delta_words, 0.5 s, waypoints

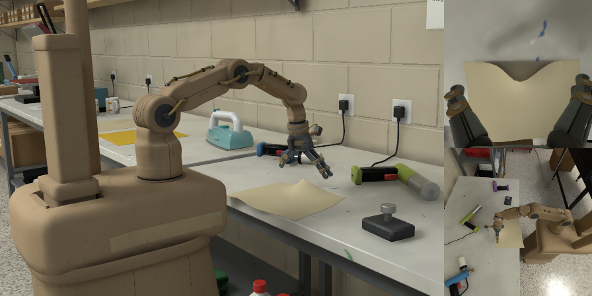R 220 392 1501, 14 98 13, 67 0 -75, 106, tips 0 -85 108, 10 84 109, -10 84 110. Camera 445, -1 20 98, 100 4 0

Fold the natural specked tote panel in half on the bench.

R right 10 down 51 near 2 tipnear 2 cw 1t500500500i500500500m500500500
